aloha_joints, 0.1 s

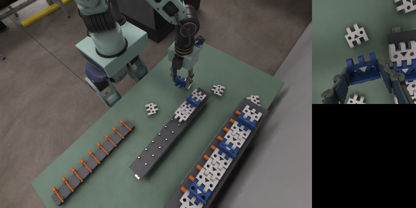R joints 37 25 58 132 -34 39 -50, 364 87 120, 0 1 -100, 99 11 0, 55. Torso joints 380. Base. Camera 598 -273 708, -36 30 -88, 74 66 -8
[0.642, 0.434, 1.007, 2.307, -0.594, 0.677, -0.876, 0.40, 0.380, 0.000, 0.000, 0.000]

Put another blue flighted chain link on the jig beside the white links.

[0.782, 0.431, 1.012, 2.240, -0.557, 0.741, -1.020, 0.32, 0.380, 0.000, 0.000, 0.000]
